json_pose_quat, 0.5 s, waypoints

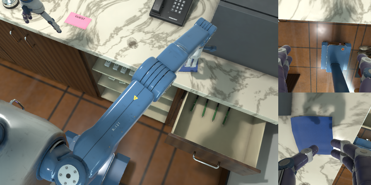R 705 -392 307, 10 5 -99, -94 -32 -11, 24, tips 0 -21 146, 12 20 147, -12 20 147. L 546 225 421, 0 0 -100, 0 -100 0, 126, tips 0 75 145, 12 -74 147, -12 -74 147. Camera 108 -401 1208, 36 15 -92, 40 -92 0
{"right": {"position": [0.705, -0.392, 0.307], "rotation": [0.051, -0.811, 0.583, -0.028], "gripper": 0.024, "thumb": [0.000, -0.021, 0.146], "index": [0.012, 0.020, 0.147], "middle": [-0.012, 0.020, 0.147]}, "left": {"position": [0.546, 0.225, 0.421], "rotation": [0.000, -1.000, 0.000, 0.001], "gripper": 0.126, "thumb": [0.000, 0.075, 0.145], "index": [0.012, -0.074, 0.147], "middle": [-0.012, -0.074, 0.147]}}

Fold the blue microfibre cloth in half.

{"right": {"position": [0.699, -0.386, 0.260], "rotation": [0.029, -0.817, 0.575, -0.022], "gripper": 0.023}}
